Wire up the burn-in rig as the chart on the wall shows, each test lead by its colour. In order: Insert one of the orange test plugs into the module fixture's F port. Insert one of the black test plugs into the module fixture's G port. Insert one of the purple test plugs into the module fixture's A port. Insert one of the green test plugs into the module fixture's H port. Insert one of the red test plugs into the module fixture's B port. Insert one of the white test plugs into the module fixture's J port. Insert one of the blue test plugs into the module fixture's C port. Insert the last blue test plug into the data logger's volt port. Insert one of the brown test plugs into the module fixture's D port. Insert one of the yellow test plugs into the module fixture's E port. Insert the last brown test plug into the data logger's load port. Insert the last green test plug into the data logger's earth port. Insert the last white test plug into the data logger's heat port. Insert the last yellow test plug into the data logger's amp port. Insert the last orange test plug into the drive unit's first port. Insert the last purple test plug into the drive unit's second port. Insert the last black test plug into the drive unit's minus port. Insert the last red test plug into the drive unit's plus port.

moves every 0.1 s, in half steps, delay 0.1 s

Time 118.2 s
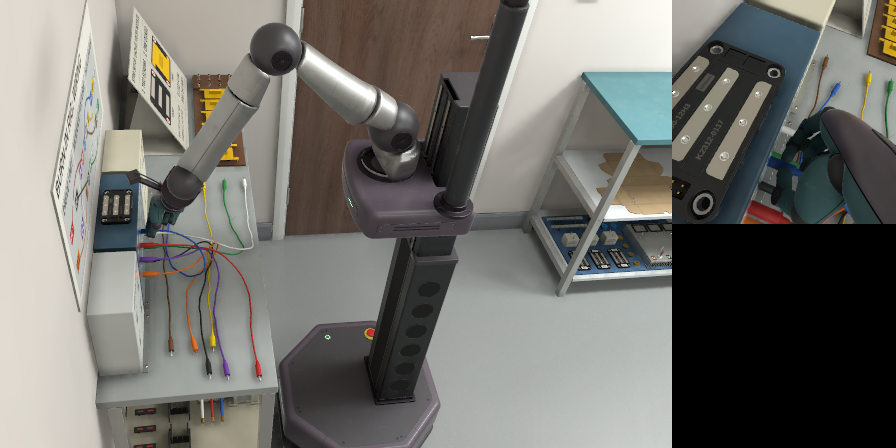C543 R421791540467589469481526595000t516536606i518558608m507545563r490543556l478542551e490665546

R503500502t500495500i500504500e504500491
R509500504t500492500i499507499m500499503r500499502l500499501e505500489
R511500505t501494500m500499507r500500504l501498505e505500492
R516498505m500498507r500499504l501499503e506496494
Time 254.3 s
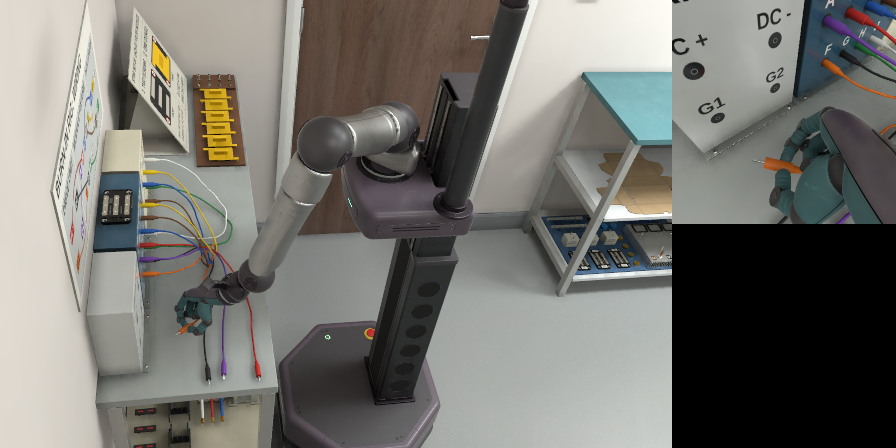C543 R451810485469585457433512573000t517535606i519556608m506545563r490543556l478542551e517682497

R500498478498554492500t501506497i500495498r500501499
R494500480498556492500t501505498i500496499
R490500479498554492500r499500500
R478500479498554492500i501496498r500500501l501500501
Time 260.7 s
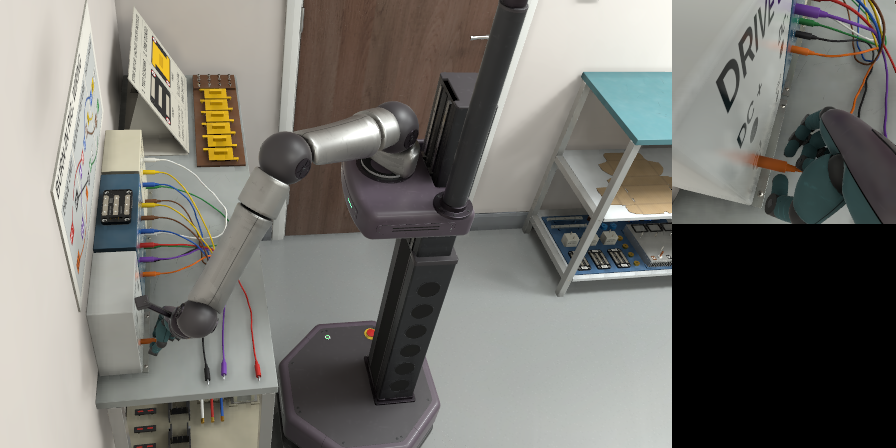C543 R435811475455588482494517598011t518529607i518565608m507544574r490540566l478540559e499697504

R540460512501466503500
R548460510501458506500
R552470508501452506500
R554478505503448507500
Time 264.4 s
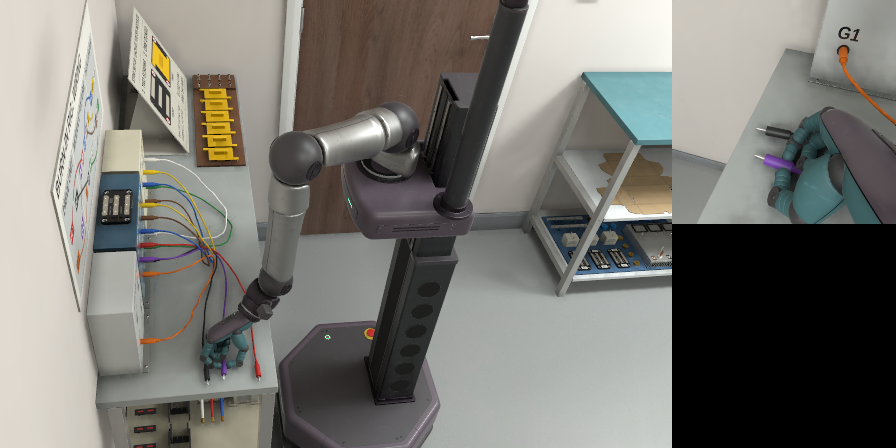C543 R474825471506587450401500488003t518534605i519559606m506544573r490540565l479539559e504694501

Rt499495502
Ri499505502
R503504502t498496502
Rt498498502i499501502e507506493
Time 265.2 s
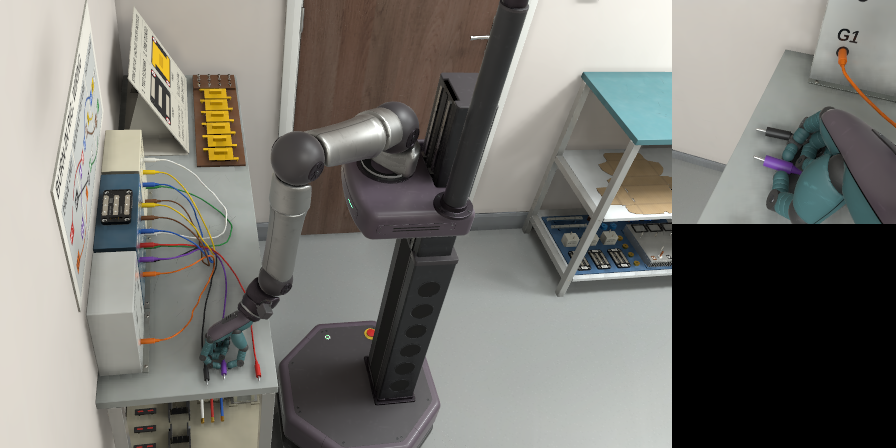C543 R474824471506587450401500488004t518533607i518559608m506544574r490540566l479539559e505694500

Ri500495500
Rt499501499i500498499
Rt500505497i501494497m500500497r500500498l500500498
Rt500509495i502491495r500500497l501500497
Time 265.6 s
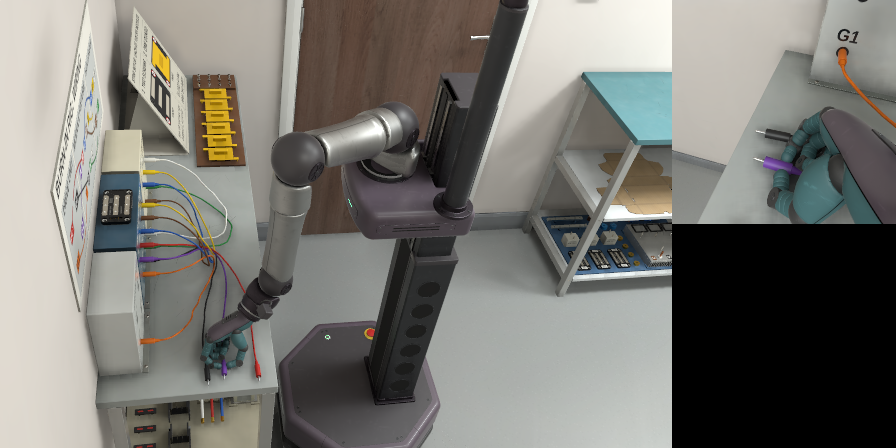C543 R473824471505587450401500488002t518534607i518557608m506544574r490540566l479539559e505694500

Ri502491495m500500497
Rt500509496m500500497r500500497l501501497
Rm500500497r500500497
Rm500500497l500500498
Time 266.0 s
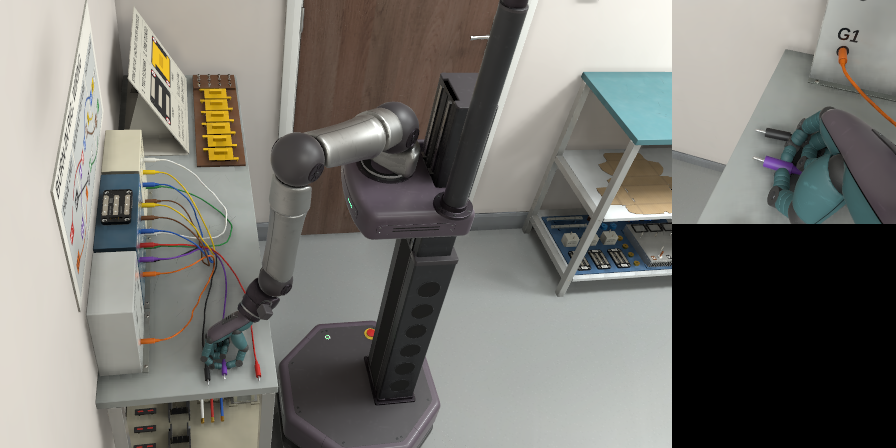C543 R473825471506587450401500488000t519535606i519556607m507544570r490540562l479540556e505695500

Ri501491496m500500497r500501497l500500498
hold
Rm500500497r500501497l500501498
R503492507498508499500
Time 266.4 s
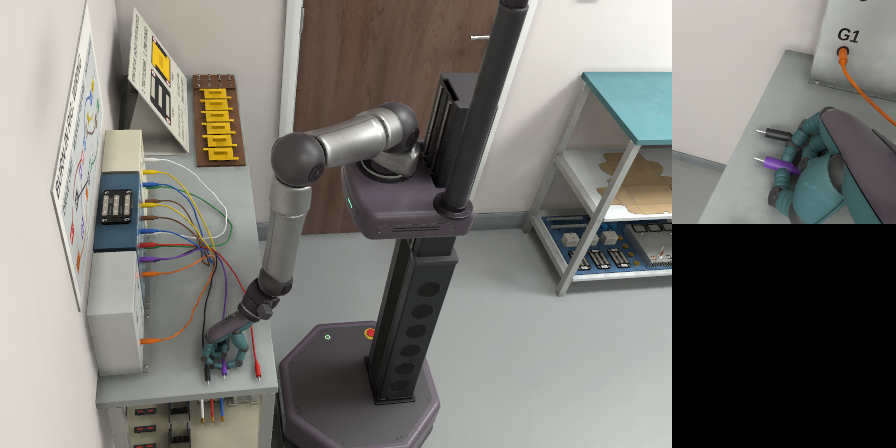C543 R473825471506587450401500488000t518535606i519556607m507544566r490541559l478540553e505695500

R498478513499518497500m500500497r500501498l500501498
R491464521498532496500
R483454530496542495500t500507496i501493496m500501498r500501499l500501499
R478456538496548495500t500504498i501496498r500501499
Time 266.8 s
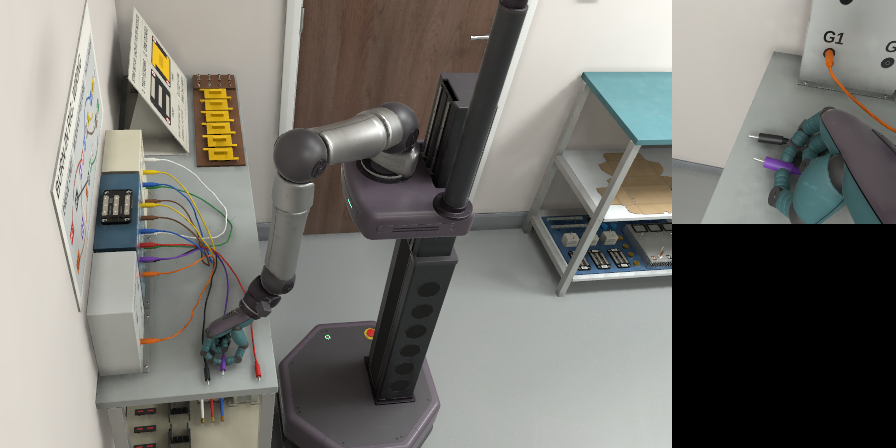C543 R472821472502586449400501499000t518535606i519556608m507544563r490542557l478541551e506692500

R473462542497552493500m500501500
R470468545497552493500
R469472547497552493500
R468474548497552493500
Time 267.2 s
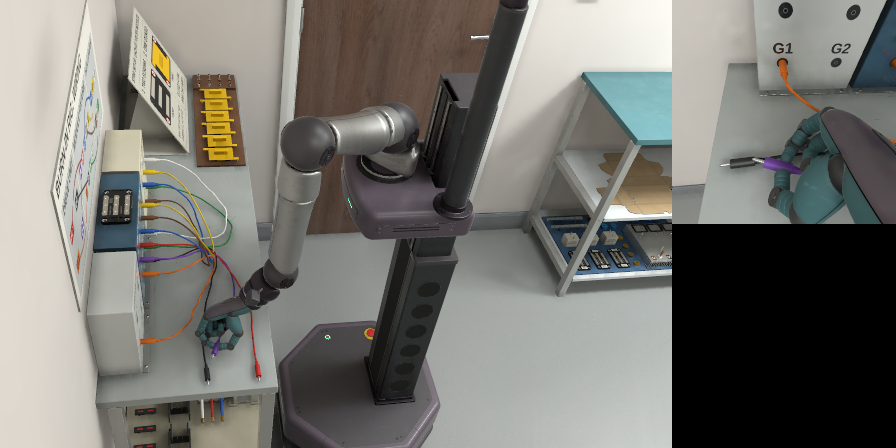C543 R468816479490585449404505526001t518534606i519556608m507545563r490543556l478542551e509686501

R467478550499554494500
R467480550499554494500e529482488
R467480547499554494500e530486486
R468482546497554493500t501506497i501494497e527488489
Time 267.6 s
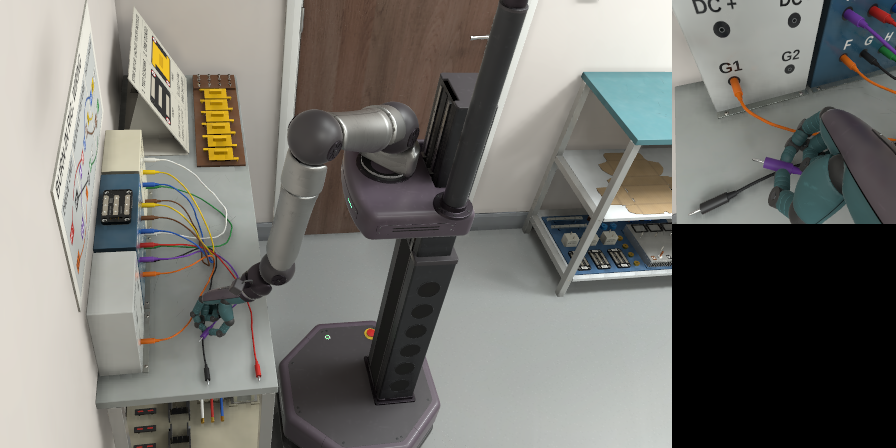C543 R462812486479585452415508552001t518534606i519556608m507545563r490543556l478542551e512682501

R465482546497554493500e523490491
R466484545497554493500t501505498i501495498
R466484545496552495500t500504498i500496498
R468486541496552495500
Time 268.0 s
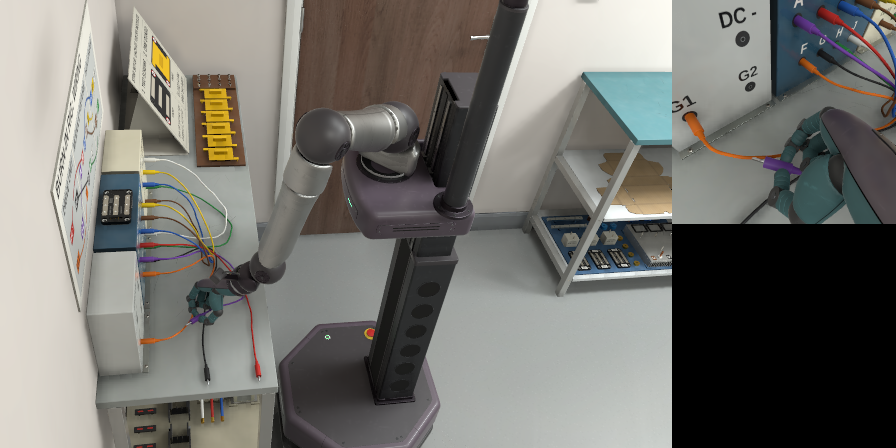C543 R456810494469586459434512574001t518534606i519556608m507545563r490543556l478542551e515680500

R468490539497554493500
R469494532497554493500
R469500525497554493500
R461506512497552493500
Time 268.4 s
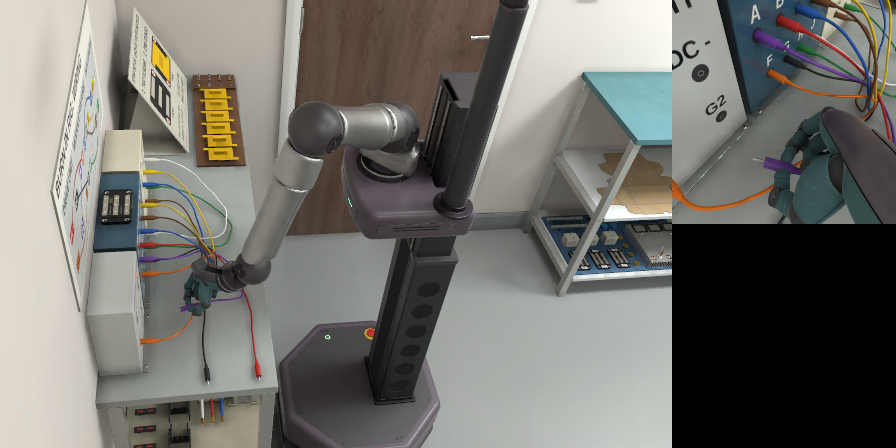C543 R450808499461586467458515590001t518534606i519556608m507545563r490543556l478542551e512678503

R445512500497550493500
R435512493497542493500
R433508489499530494500
R449504493499518497500
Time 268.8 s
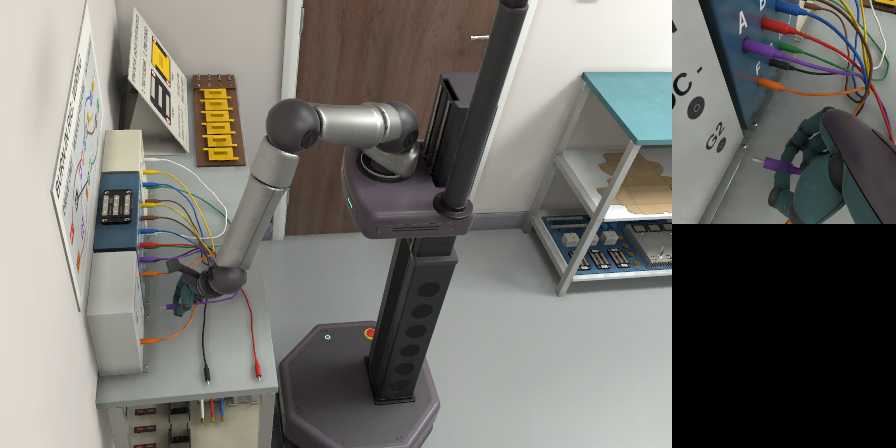C543 R441810500456587477483517597001t518534606i519556608m507545563r490543556l478542551e502682509

R469500496
hold
hold
hold
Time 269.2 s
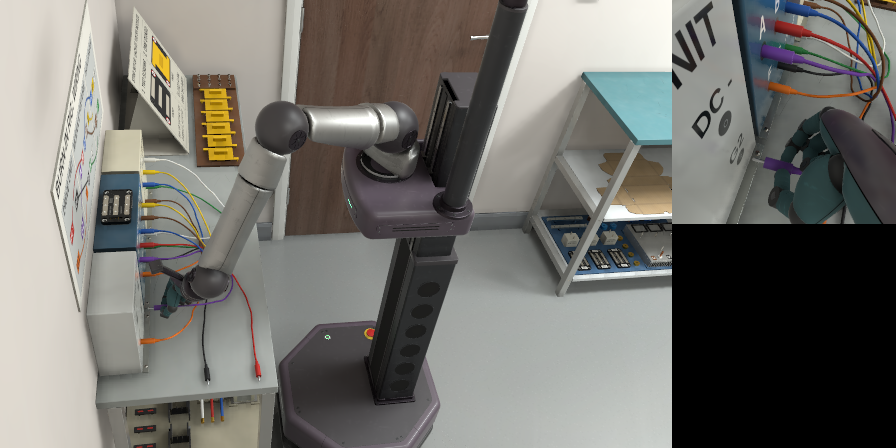C543 R436811499456587480488517598001t518534606i519556608m507545563r490543556l478542551e497686512

R502498501
hold
R497498501
R489500498498502499500
R485500497
R487500498
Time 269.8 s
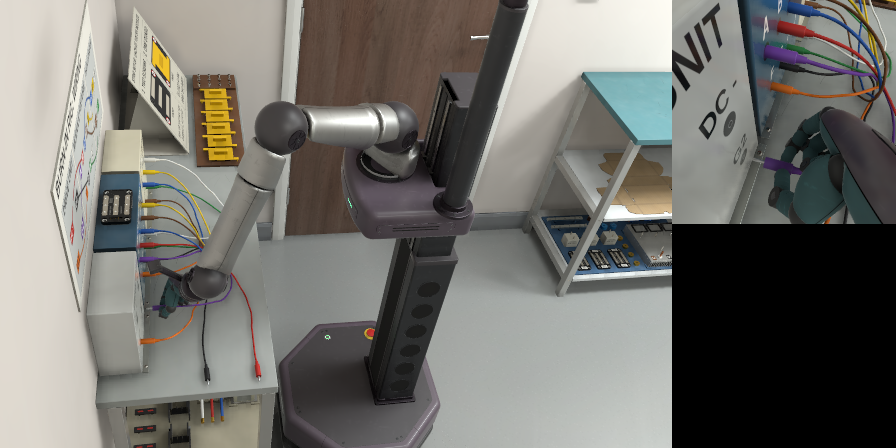C543 R435811498456587479489518598001t518534606i519556608m507545563r490543556l478542551e496686512

R488498500
R490498501
R493498500
R494498501
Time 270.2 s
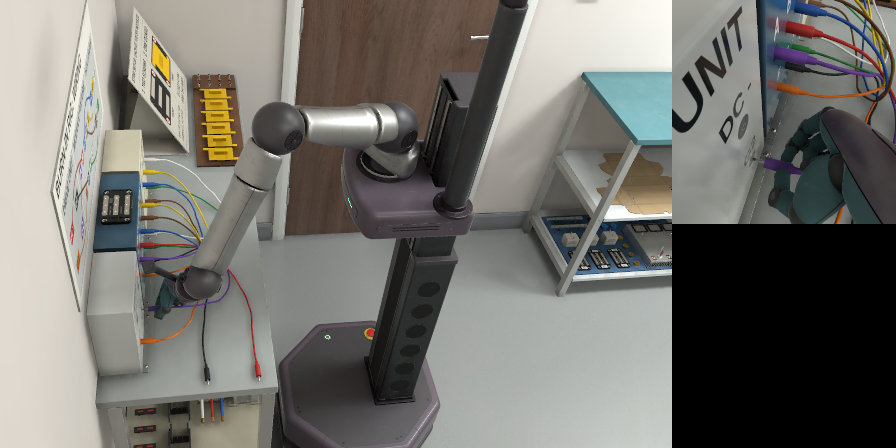C543 R433811498456587479489518598001t518534606i519556608m507545563r490543556l478542551e495687513

hold
hold
R499498502
hold
hold
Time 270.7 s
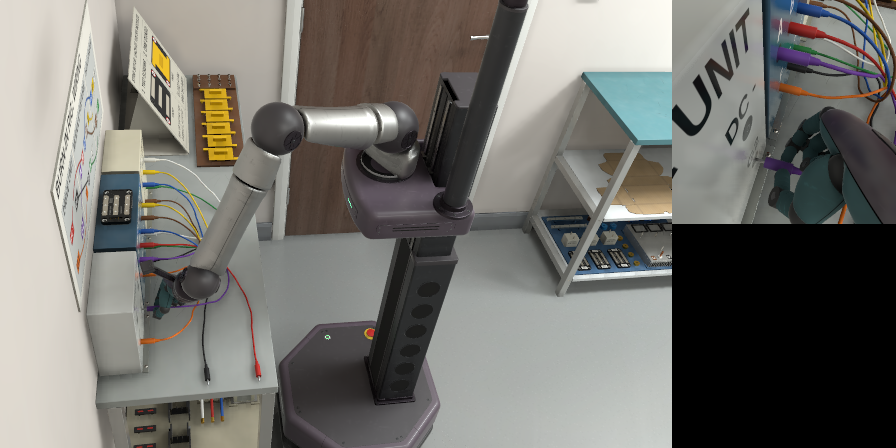C543 R432811498456587479489518598001t518534606i519556608m507545563r490543556l478542551e495688513

R499498502i501494497m500500501r500500501l501499501
R497498501t501508497i502492495
R494498501t501510495i502490493
R494498501t502512494i502488493r500501499
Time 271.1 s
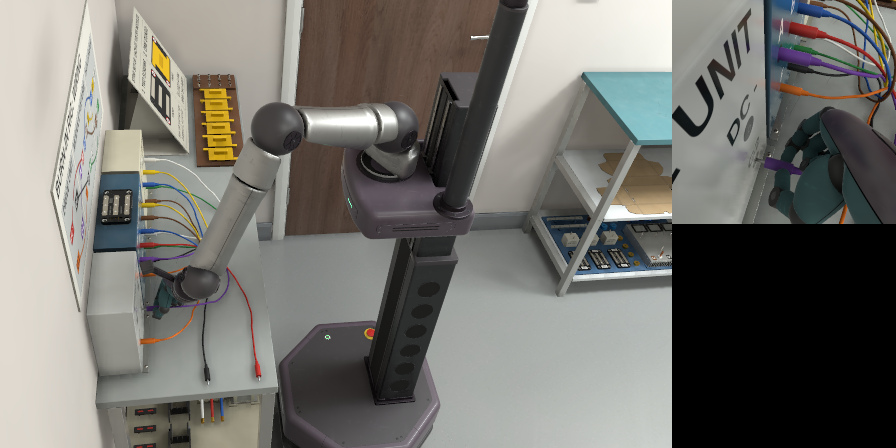C543 R432811498456587479489518598001t518535606i519556607m507545564r490542557l478541552e495688513

R493498500t502514493i503487492m500500499l500501499
R491498499t503516491i503485490
R488498497t503518490i503483488
R487498498t504519489i504482487
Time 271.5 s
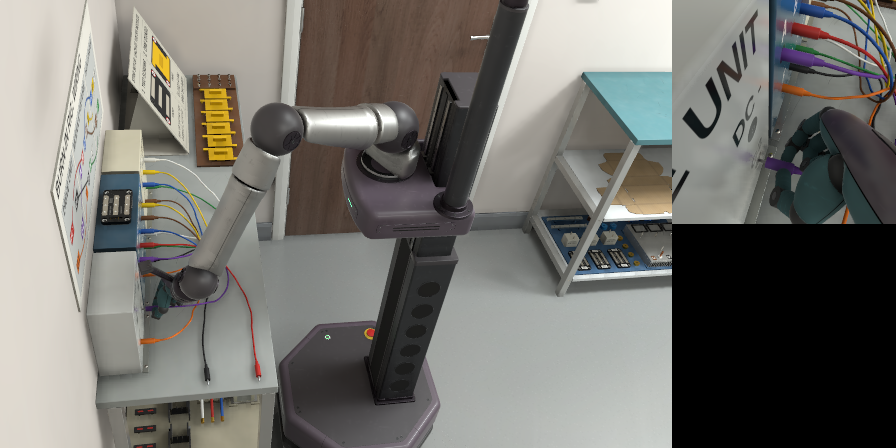C543 R431811498456587479489518598000t517535606i519556607m507545563r490543556l478542551e494688513

R488496500
R487496498
R483496496
R481496497
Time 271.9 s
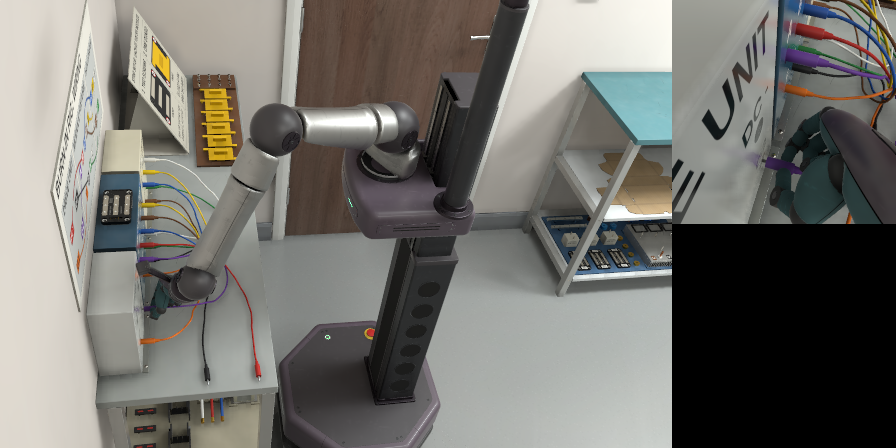C543 R430811497456587480489518598000t517535606i519556607m507545563r490543556l478542551e494689513

R481496497
R481494497
R485494497
hold
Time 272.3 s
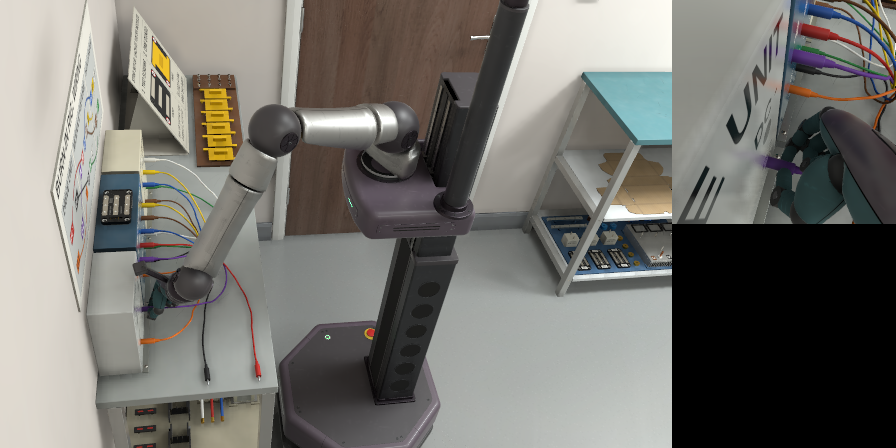C543 R429811497456588480490518598000t516536605i519556607m507545563r490543556l478542551e493690514

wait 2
R491496499t502510495i502490494
R496496502t501500500i500499500
R501498503t500498500i500502500e507498493
R504500505t501495501i500504500e507500493
R509502504t500493501i499508500m500499503r500499502l500499501e507500493
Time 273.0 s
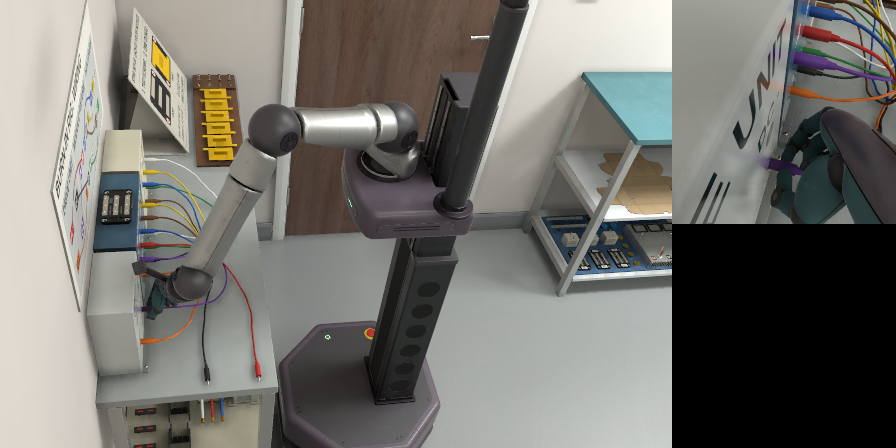C543 R428810497456587479489518598002t516535606i518557608m507545563r490543556l478542551e493689514

R511498505t501493501i499508500m500499507r500500504l501497503e506498494
R516498505t501498500i499504500m500498507r500499504l500499504e505496496
R517498507m500500506r500497504l500499503e505496496
R516498505m500500505r500497504l500501504e504496498
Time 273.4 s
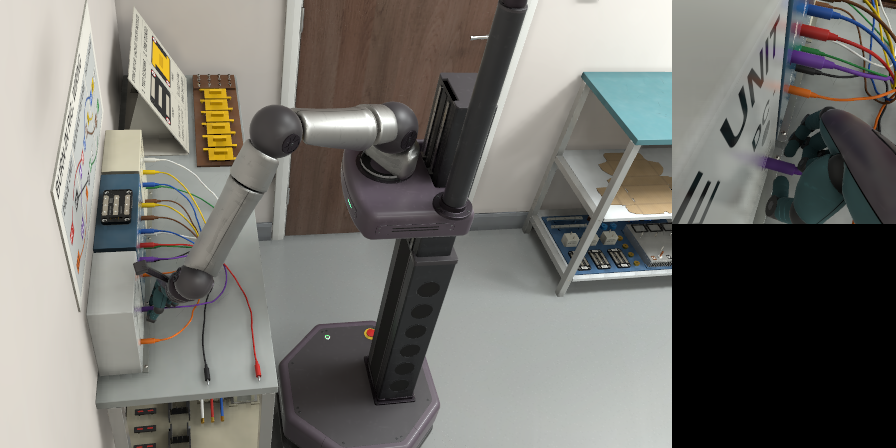C543 R429811497456587479489518598012t517527606i517566608m507543569r490543560l478540554e494689513

Rr500499505l501499504e501498498
hold
Rr500500502l501499502
Rl500500501
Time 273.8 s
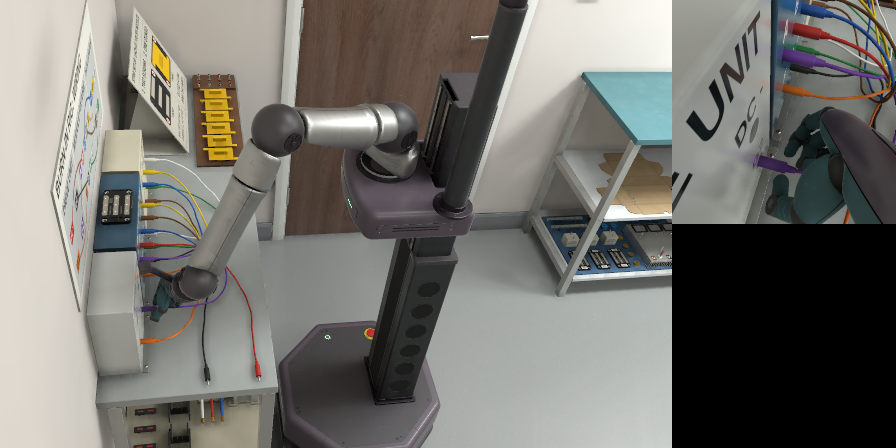C543 R431811498456587479489518598011t517529606i517565608m507543574r490540565l479540558e495688512

hold
R503496502502498501500
R513482506502492501500
R523468508502482501500
R534458506502470504500
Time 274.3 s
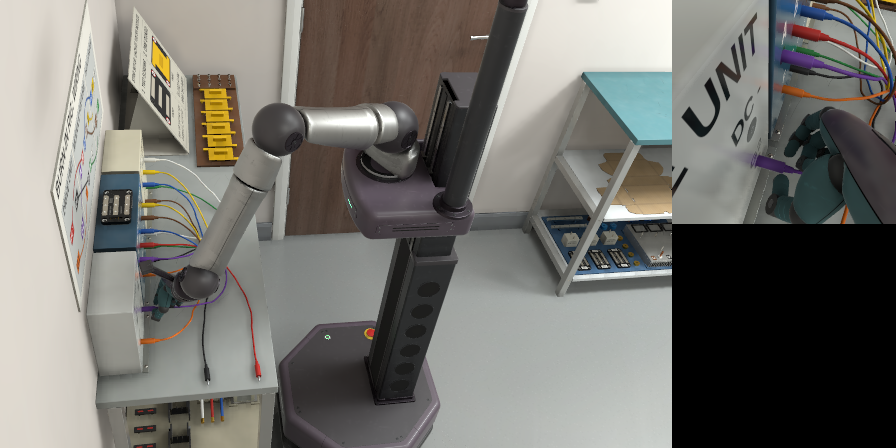C543 R432810498456587479487517598011t517529606i517565608m507543574r490540566l479539559e495687512

R542460499502460504500
R544470488504452505500
R542480480505450503500
R541490474505448503500
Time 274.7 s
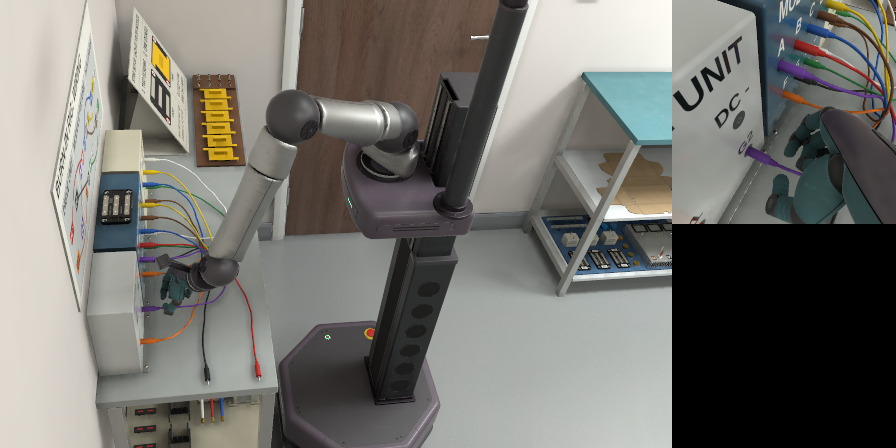C543 R438804497459587471466515593011t517529606i517565608m507543574r490540566l479539559e501679511

R540494469505448503500
R541498467505448503500
R542498465504448505500e554496461
R543498464504448505500e551498466
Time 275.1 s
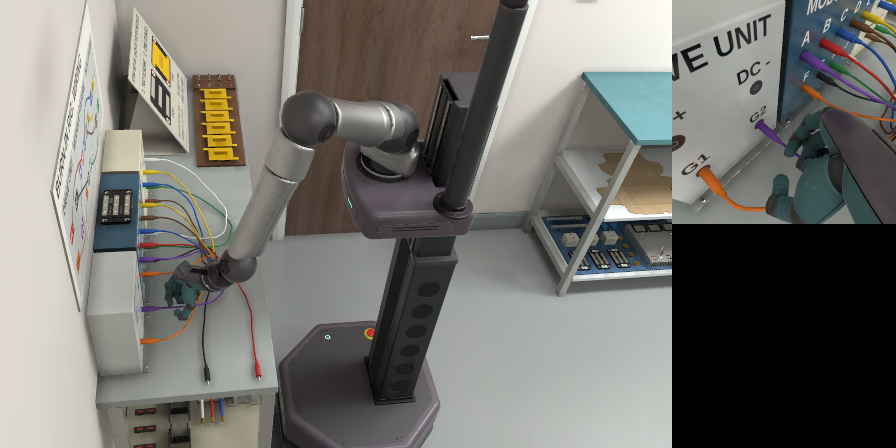C543 R444803491467587463441512580011t517529606i517565608m507543574r490540566l479539559e509676507

R544498462504448505500
R544498462505448503500
R544498462505448503500
R542500461505448503500
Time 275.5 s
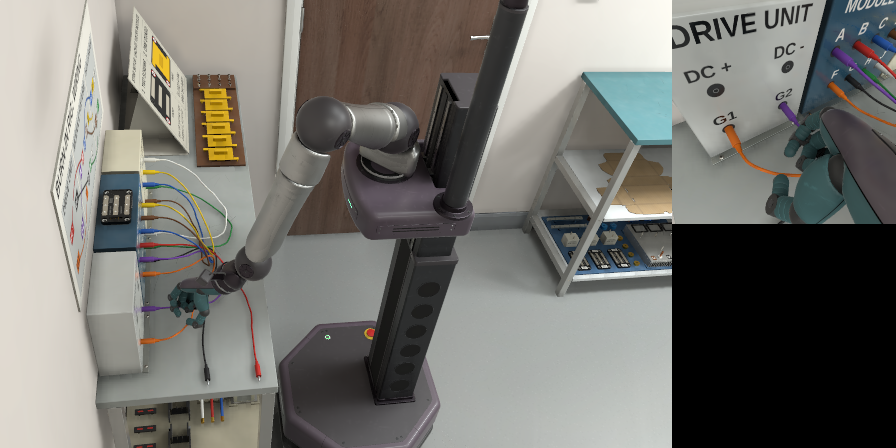C543 R450803485476587458421508561011t517529606i517565608m507543574r490540566l479539559e515675503

R542502461504448505500
R542504461502448504500
R541504463502448504500
R540508461502448504500
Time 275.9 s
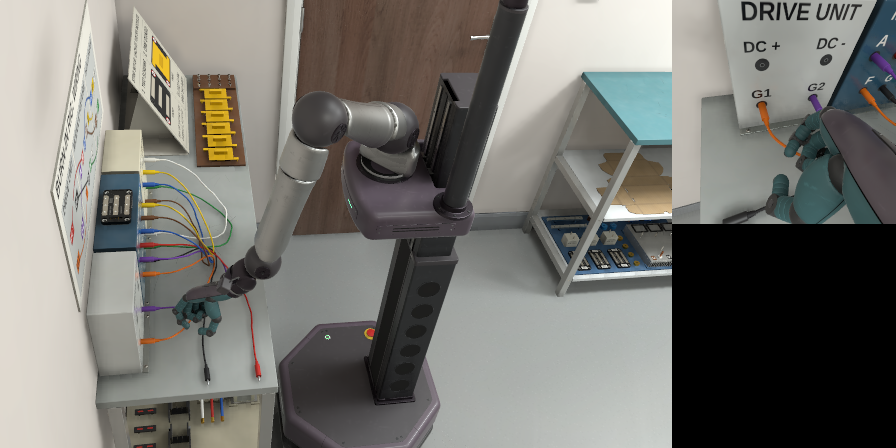C543 R457804478487588455407505537011t517529606i517565608m507543574r490540566l479539559e513674505

R537510465504448505500
R535516465504448505500
R534522467505448503500
R531532470503448502500
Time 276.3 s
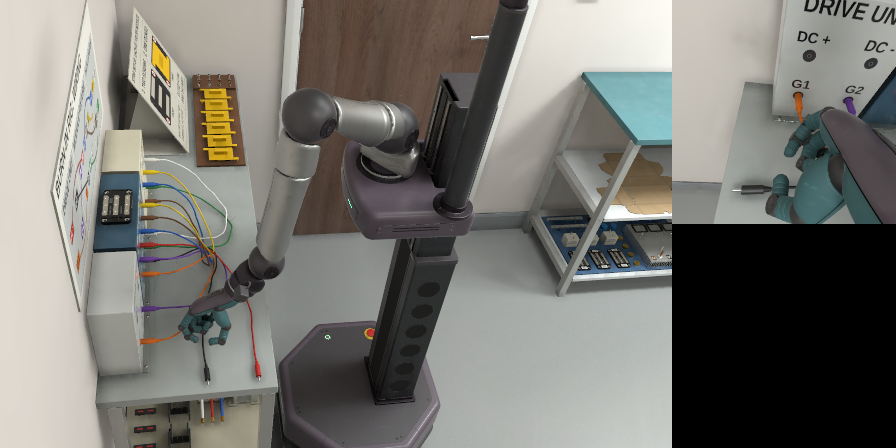C543 R463806472497589455400502510011t517529606i517565608m507543574r490540566l479539559e509675508

R528542473502448504500
R522554481502454504500
R516560487502464504500
R512546493502476501500
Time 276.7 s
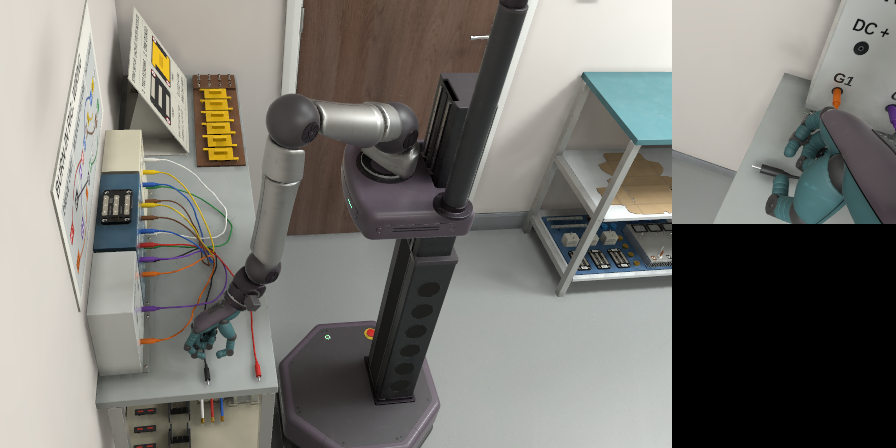C543 R468813468508590458401500483011t517529606i517565608m507543574r490540566l479539559e501681510

hold
hold
hold
hold
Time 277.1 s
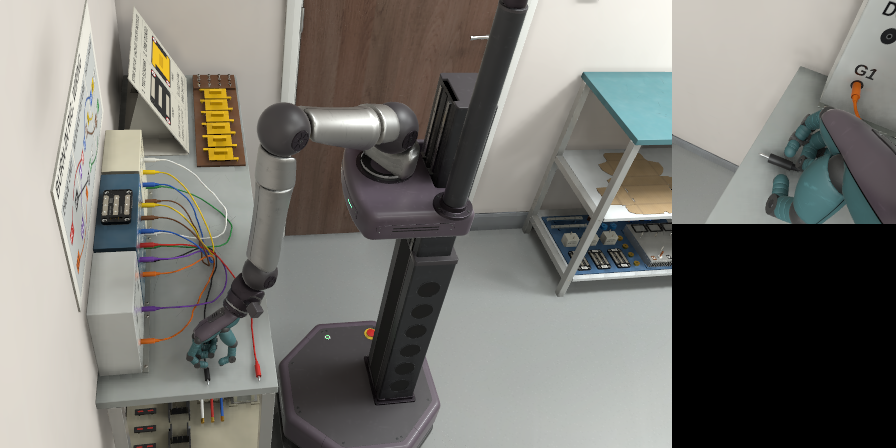C543 R469818467511591459403500475011t517529606i517565608m507543574r490540566l479539559e498686511

hold
R488514500t500502499i500498499
R479530496t501507497i501493497m500500498r500501498l500500499
R476542496t500503499i500497499m499500500r500501500l501500500
R483542496t501508498i501493498m500500498r500501498l500500498
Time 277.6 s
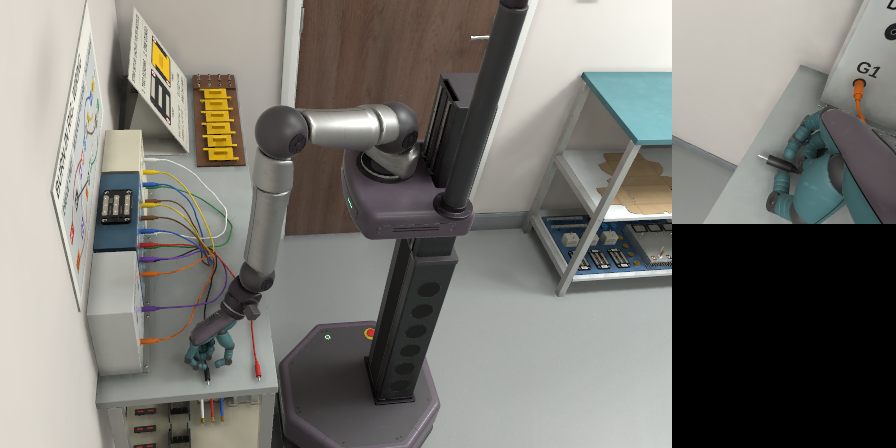C543 R467820467511591459403500475007t517531605i518563607m507543573r490540565l479539559e497688511

R493528500t500499501i500500501m500500501r500500501l500500501
Rt501504499i501495499m500500499r500500499l500500499
Rt499495502i499504502m500500502r500500502l500500501
R501502503t499495503i499505503r500500501
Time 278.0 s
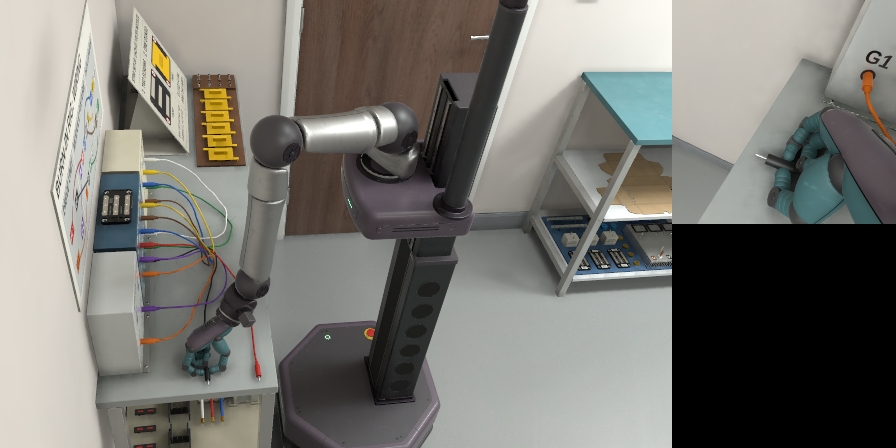C543 R465825466511591459403500475001t518535604i519558606m506543572r490541565l479539558e494693511

hold
Rt499496503i499505503
Rt499502502i500498502
Rt499503501i500496501
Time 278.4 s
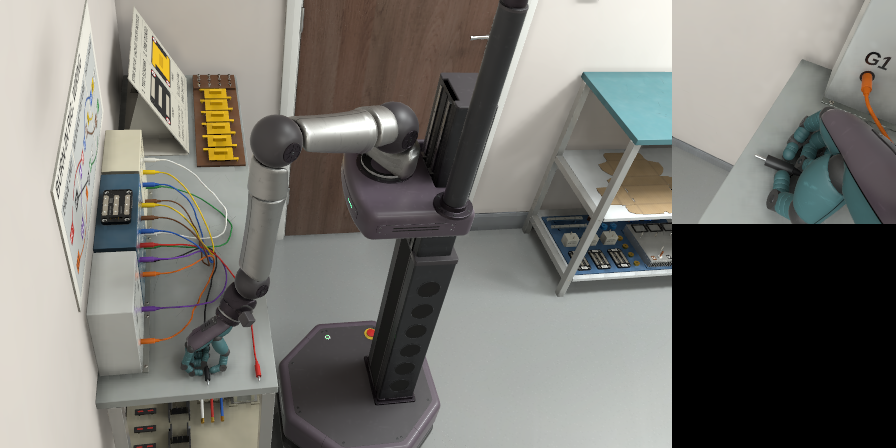C543 R465825466510591459403500475005t518532606i518561607m506543574r490541566l478539559e494693511

Ri500495500
Rt500504500i501494500
Rt500500499i501499499
Rt500504497i501496497m500500498r500500499l501500499
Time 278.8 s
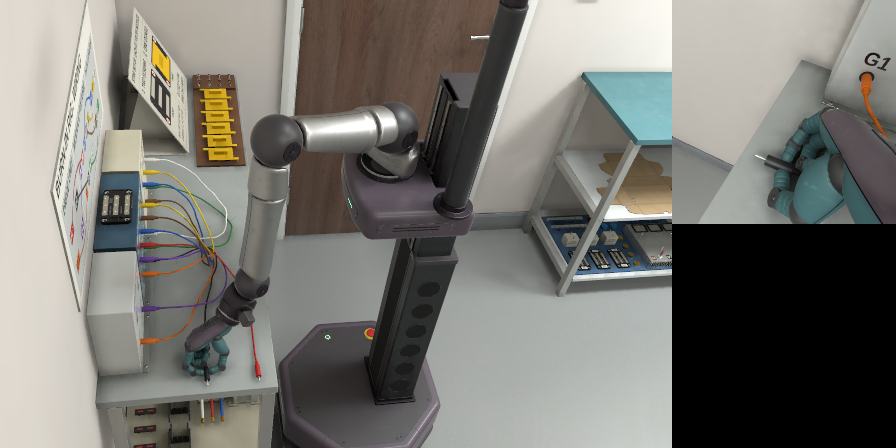C543 R465824466510591459403500475002t518534607i519557608m506543574r490541566l478539559e494693511

Rt500507496i501493496m500500497r500500497l501500497
Rt500509496i501492496m500500497
Rm500500497r500500497l501500497
Rm500500497r499500497
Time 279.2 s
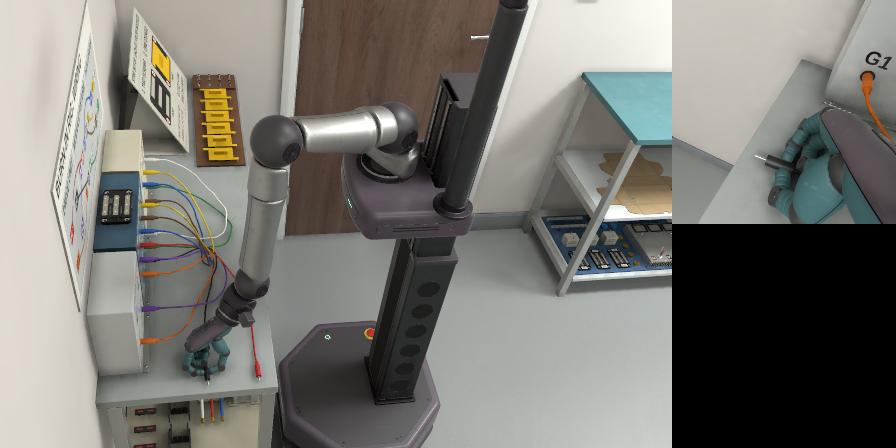C543 R465825466510591459403500475000t518535605i519556607m507543571r491541563l479539557e494693511

Rm500500497l500500498
Ri501492497m500500497r500500497l500500498
hold
Rm500500497r500501497l500501498
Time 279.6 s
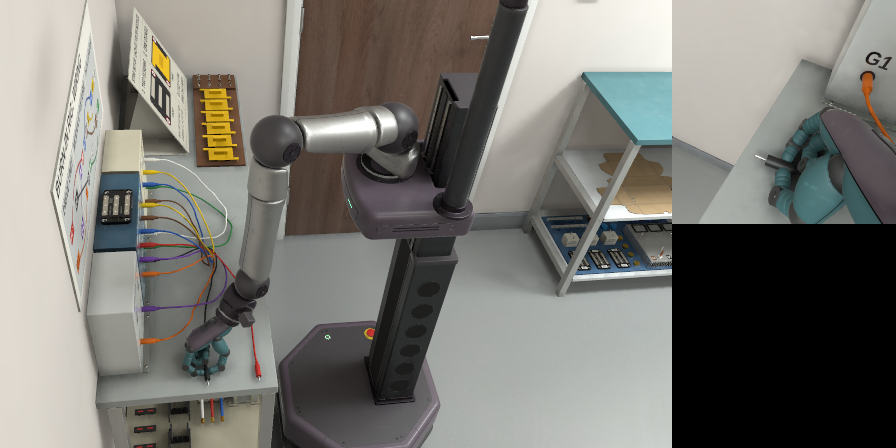C543 R465825466510591459403500475000t518535605i519556607m507543567r490540560l479539554e494693511

hold
R504500505500502500500
R504486505499510497500m500501498r500501499l500501499
R503466507498518496500
R501442510496530492500t500507497i501494497r500501499l500501499
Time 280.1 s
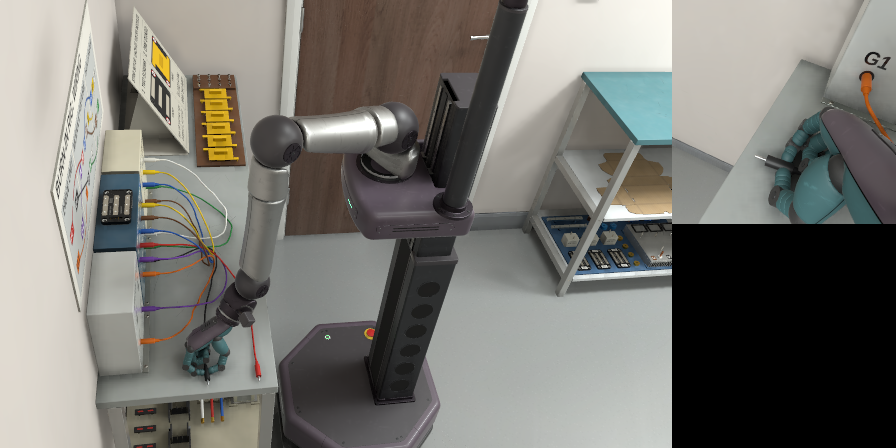C543 R465825466510591459403500476000t518535605i519556607m507544565r490541557l479540552e495693510

R498426513496540492500t501504499i501496498m500501499e549430487
R495420518495548489500t501503499i501497498r499501499e560424485
R495420518495552489500e567426482
R493424522495552489500t501505498i501495498e570430484
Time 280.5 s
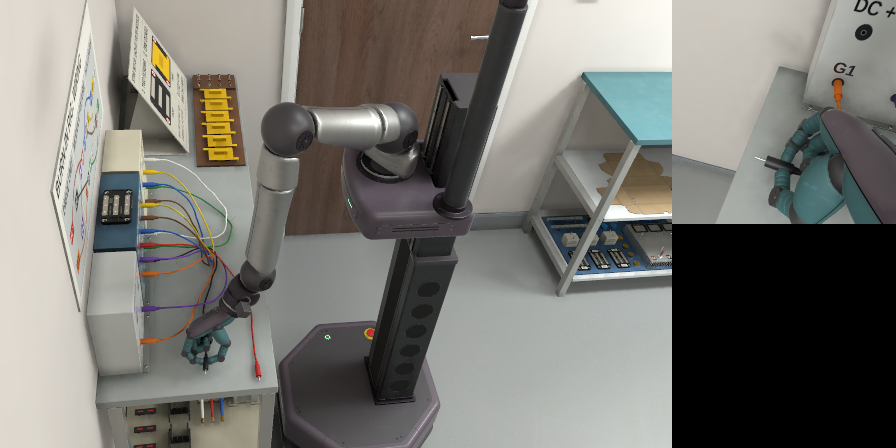C543 R464815468506589455400504495001t518535606i519557608m507545563r490542556l478542551e501683509

R493426522495552489500t501506497i501494497
R491432525495552489500t501507497
R490436527495554489500t501508496i501493496
R486444532495554489500i501492496
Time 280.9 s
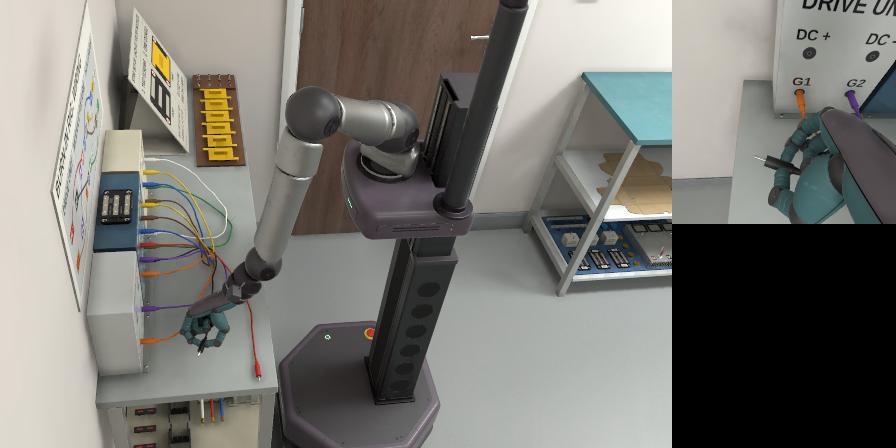C543 R462803471498588452403510523001t518535606i519556608m507545563r489543556l478542551e512673507

R487450534496552488500t501508496
R486460536495548489500t501509496i502491495
R484466532494544491500e574496467
R482474534494542491500e525490495
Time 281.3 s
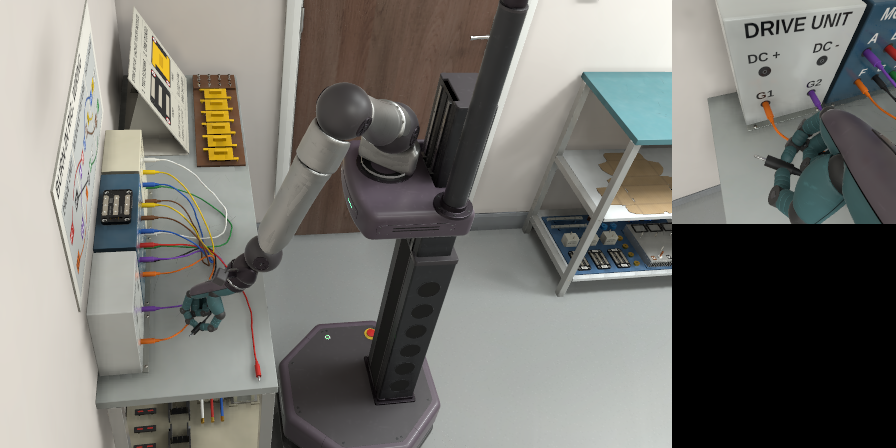C543 R460796476489587452414517549000t518535606i519556608m507545563r489543556l478542551e525668502

R478482541494544491500i500492496
R476488551495548489500t501506497i499495497
R473494559496552488500t501504498i499496498
R472496561494554487500
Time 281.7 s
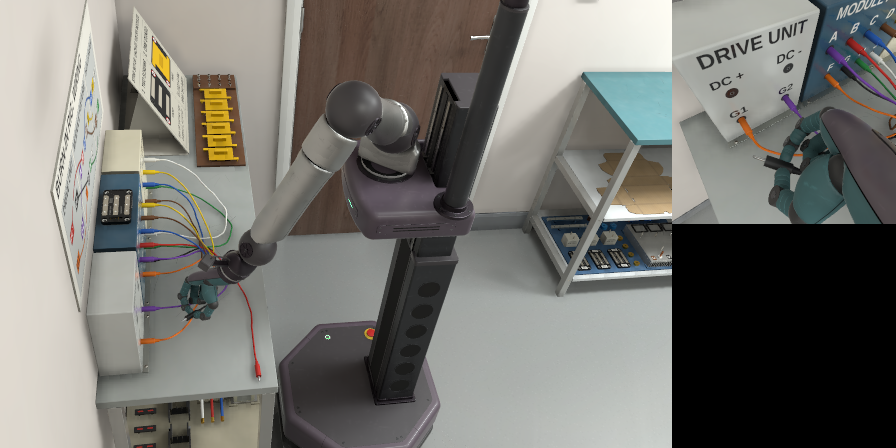C543 R456792482482586452429522567000t518535606i520556608m507545563r489543556l478542551e526665504

R472498561494554487500m500500501
R472498558493552488500
R473498556495552489500
R467498550495552489500
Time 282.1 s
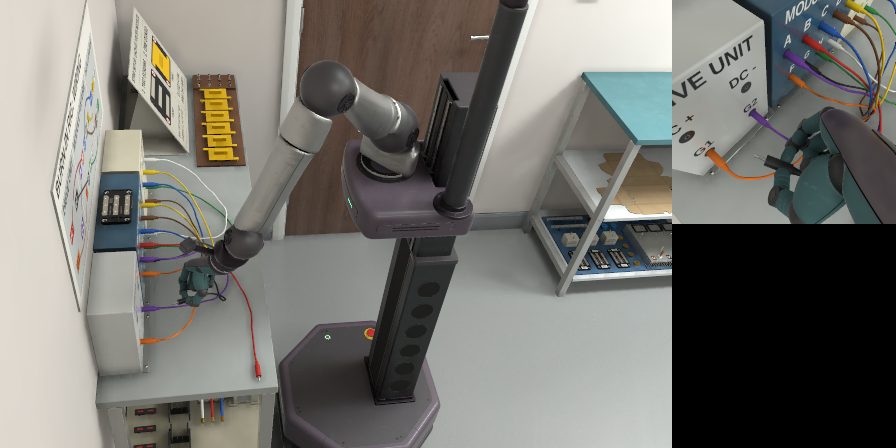C543 R451792491474586456453528583001t518535606i519556608m507545563r489543556l478542551e515663513

R454498541496550488500e445514540
R440500530495546489500
R434500517497534491500
R442498505496524495500
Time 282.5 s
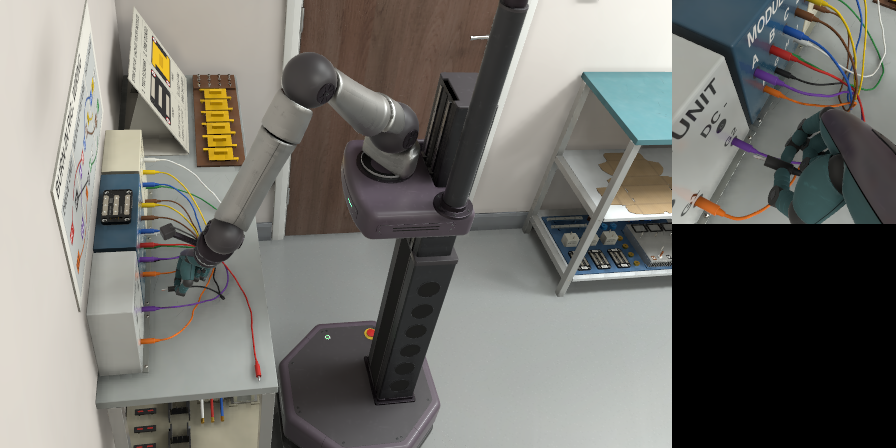C543 R445792497469587461476532592001t518535606i519556608m507545563r489543556l478542551e506664519

R461498501
R481498500498506499500
hold
hold
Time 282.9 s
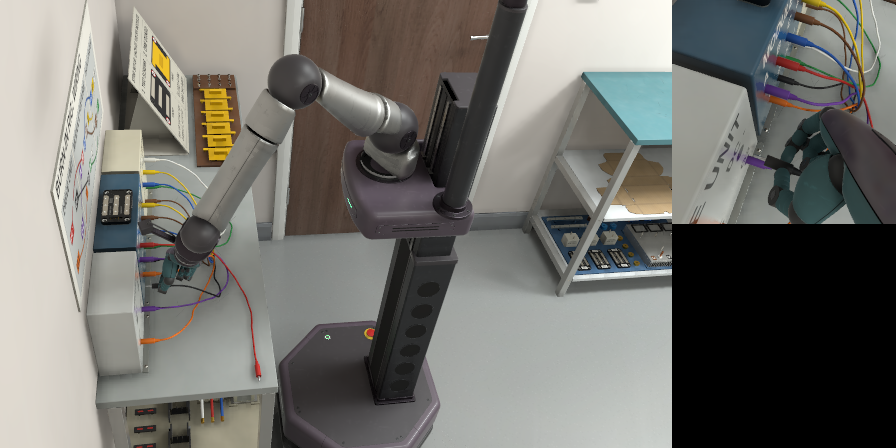C543 R436792498466587464489534593001t518535606i519556608m507545563r489543556l478542551e501667522

R501498503
hold
R501498503
R498498503499496502500
R493500503501492503500
R492500502499490504500
